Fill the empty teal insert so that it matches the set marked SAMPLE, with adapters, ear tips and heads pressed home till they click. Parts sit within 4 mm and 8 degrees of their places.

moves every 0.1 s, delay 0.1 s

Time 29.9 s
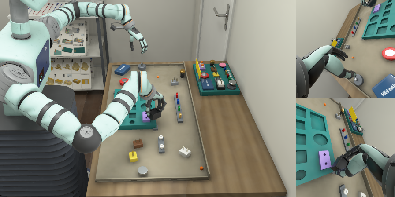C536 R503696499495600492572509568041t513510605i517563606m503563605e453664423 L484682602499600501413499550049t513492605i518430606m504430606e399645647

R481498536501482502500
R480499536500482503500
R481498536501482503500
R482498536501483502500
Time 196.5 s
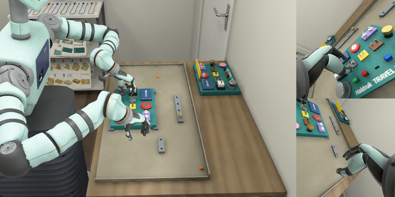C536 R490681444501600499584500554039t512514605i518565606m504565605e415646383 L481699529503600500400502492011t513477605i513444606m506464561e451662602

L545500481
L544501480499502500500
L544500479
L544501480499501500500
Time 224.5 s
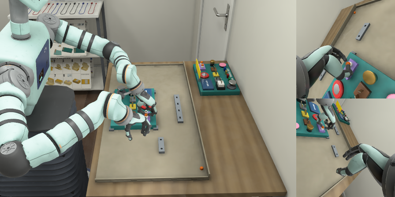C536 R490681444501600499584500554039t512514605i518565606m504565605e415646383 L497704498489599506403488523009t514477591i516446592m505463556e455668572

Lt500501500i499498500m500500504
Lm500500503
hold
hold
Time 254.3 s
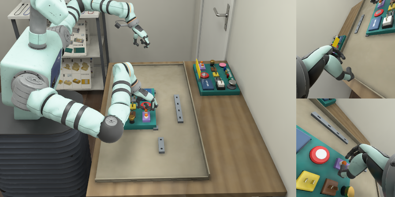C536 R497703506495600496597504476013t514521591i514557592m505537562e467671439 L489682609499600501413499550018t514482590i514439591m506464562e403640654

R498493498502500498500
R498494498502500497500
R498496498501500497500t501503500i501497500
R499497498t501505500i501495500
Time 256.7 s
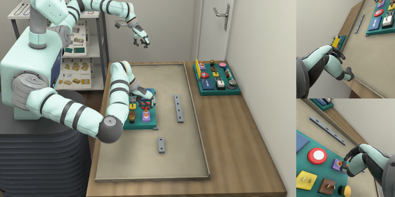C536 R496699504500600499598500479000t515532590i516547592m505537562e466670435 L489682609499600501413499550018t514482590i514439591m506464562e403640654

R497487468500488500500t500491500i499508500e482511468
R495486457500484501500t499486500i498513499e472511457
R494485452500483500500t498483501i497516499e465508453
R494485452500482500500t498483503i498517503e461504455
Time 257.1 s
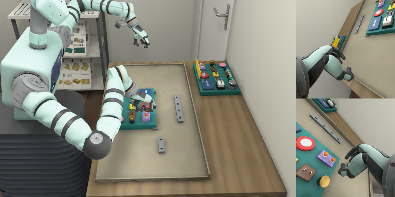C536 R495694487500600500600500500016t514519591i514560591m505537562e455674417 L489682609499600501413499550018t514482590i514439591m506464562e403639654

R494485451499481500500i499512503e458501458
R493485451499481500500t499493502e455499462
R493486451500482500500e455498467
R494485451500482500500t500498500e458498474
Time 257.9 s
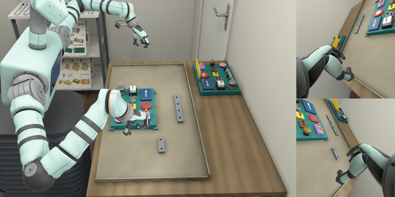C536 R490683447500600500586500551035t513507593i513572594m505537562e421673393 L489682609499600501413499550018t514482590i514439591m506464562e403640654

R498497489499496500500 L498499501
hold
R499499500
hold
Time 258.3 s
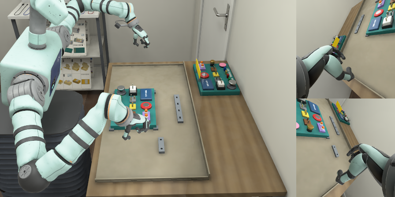C536 R490682444501600499584500554035t513507593i513572594m505537562e419674392 L489682609499600501413499550018t514482590i514439591m506464562e403640654

hold
hold
hold
R499499500
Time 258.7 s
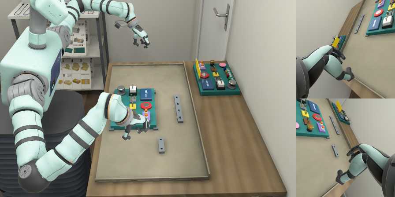C536 R490682444500600499584500554035t513507593i513572594m505537562e420674392 L489682609499600501413499550018t514482590i514439591m506464562e403640654

hold
hold
hold
hold
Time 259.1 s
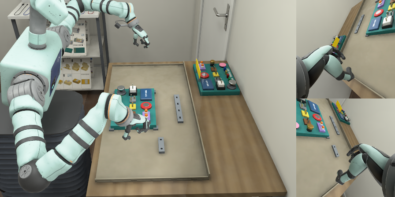C536 R490682444500600499584500554035t513507593i513572594m505537562e420674392 L489682609499600501413499550018t514482590i514439591m506464562e403640654

done
